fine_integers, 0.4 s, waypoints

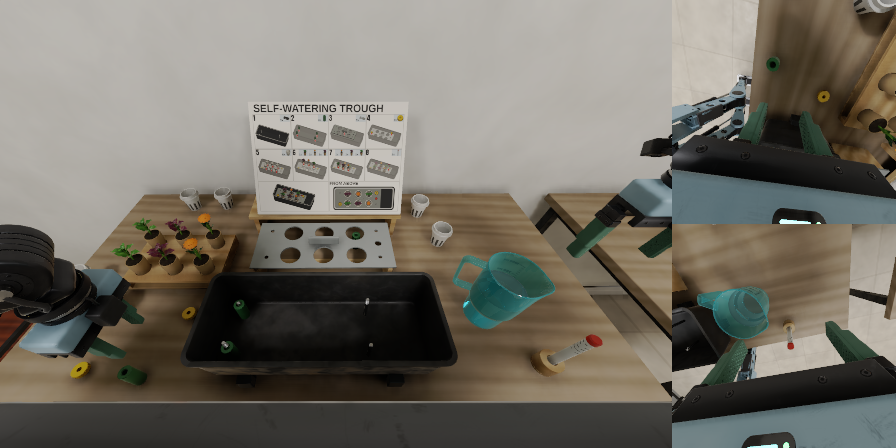R 381 -448 1100, 0 0 -100, 0 -100 0, 110. L 291 360 977, 1 0 -100, 100 0 1, 46. Base. Head 0 46. Camera 137 0 1408, 70 0 -72, 0 -100 0
38111,-44825,110028,-31404,0,-14,11000,29141,36033,97712,22145,22197,26,4565,0,0,0,-8,7986

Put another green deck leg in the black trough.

38119,-44832,110017,-31416,0,-4,11000,26133,40760,94985,22167,22235,20,4565,-3,-9,-1,-8,7993
